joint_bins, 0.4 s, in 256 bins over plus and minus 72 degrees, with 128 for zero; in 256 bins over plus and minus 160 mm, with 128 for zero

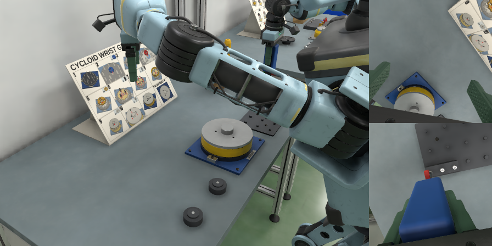R joints 144 71 -118 120 -79 88 46, 400 -356 191, -1 0 -100, -1 100 0, 42. L joints 132 19 -101 54 -72 99 71, 618 188 302, 0 0 -100, 60 -80 0, 110. Torso joints 454. Base. Camera 12 855 688, 46 -70 -54, -84 -54 0

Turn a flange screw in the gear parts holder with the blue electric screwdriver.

128 128 128 128 128 128 128 74 128 128 128 128 128 128 128 254 128 128 128 128
